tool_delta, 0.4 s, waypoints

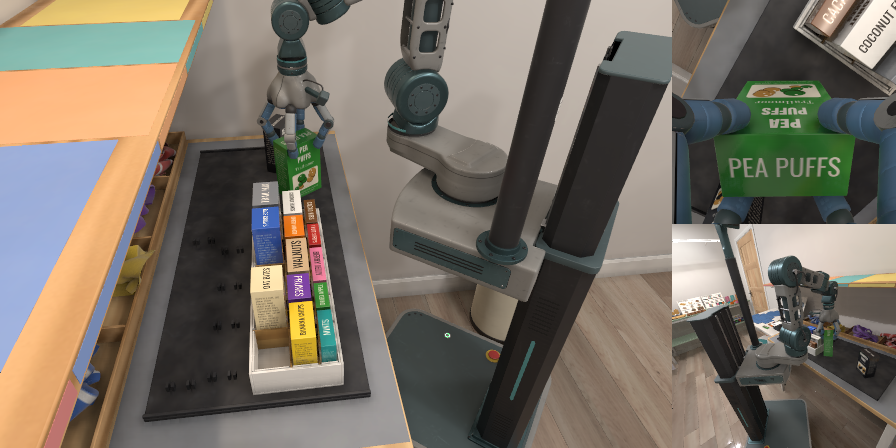R -91 502 938, -1 100 3, -100 -1 9, 72, tips 0 -45 157, 46 0 157, 0 46 157, -46 0 157. Base. Camera 704, -1 62 79, 100 1 0

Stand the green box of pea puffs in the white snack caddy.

R548488409496501473485t500513497i480500494m500479494r521500494 B500500500
